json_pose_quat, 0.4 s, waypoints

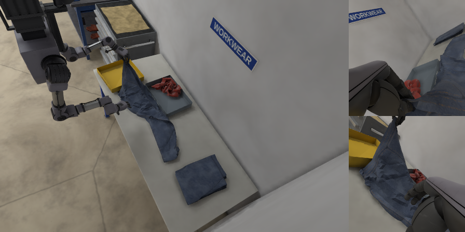R 392 -182 943, 18 10 -98, 85 48 20, 83, tips 15 -2 124, 25 96 126, 5 96 125, -15 95 122, -38 95 107. L 585 198 1063, 24 -29 -93, -59 72 -37, 0, tips 11 -41 123, 21 -49 125, 5 -51 127, -11 -47 122, -28 -48 109. Base. Camera 50 -1195 2415, 39 43 -81, 86 -48 16
{"right": {"position": [0.392, -0.182, 0.943], "rotation": [0.051, 0.500, 0.860, 0.088], "gripper": 0.083, "thumb": [0.015, -0.002, 0.124], "index": [0.025, 0.096, 0.126], "middle": [0.005, 0.096, 0.125], "ring": [-0.015, 0.095, 0.122], "little": [-0.038, 0.095, 0.107]}, "left": {"position": [0.585, 0.198, 1.063], "rotation": [0.066, -0.332, 0.924, -0.179], "gripper": 0.000, "thumb": [0.011, -0.041, 0.123], "index": [0.021, -0.049, 0.125], "middle": [0.005, -0.051, 0.127], "ring": [-0.011, -0.047, 0.122], "little": [-0.028, -0.048, 0.109]}, "base": [0.000, 0.000, 0.000]}

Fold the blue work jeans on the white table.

{"right": {"position": [0.393, -0.182, 0.929], "index": [0.025, 0.096, 0.125], "middle": [0.005, 0.096, 0.126], "ring": [-0.015, 0.096, 0.122], "little": [-0.038, 0.094, 0.107]}, "left": {"rotation": [0.065, -0.332, 0.924, -0.179], "thumb": [0.020, -0.075, 0.105], "index": [0.019, -0.028, 0.114], "middle": [0.005, -0.039, 0.120], "ring": [-0.011, -0.048, 0.122], "little": [-0.029, -0.049, 0.110]}}
